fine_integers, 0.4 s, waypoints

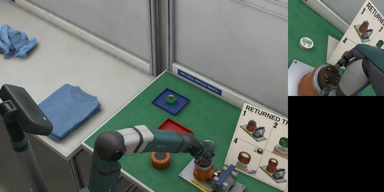R 529 -123 127, 0 0 -100, 96 -28 0, 32, tips 15 14 124, 15 78 125, 6 43 70. Base. Camera -387 -685 1570, 51 49 -71, 66 -75 -5
52928,-12254,12666,25161,18801,16,3210,1510,1353,12401,1511,7798,12516,613,4329,6980,0,0,0

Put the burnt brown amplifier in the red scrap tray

52860,-12225,16768,25156,18814,36,1718,1546,2777,12223,1632,6414,12333,614,4331,6497,5,0,-4
